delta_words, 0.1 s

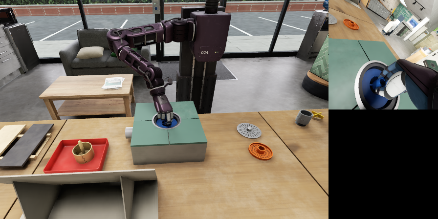R 5 472 595, 0 100 0, 45 0 -89, 14, tips 12 24 104, 20 52 106, 5 50 105, -8 36 47, -18 36 43. Base. Camera 567, -1 57 82, 100 1 0

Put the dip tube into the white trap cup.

R down 4 close 14t502514496i499490497m500497499r500499500l500500500 B500500500
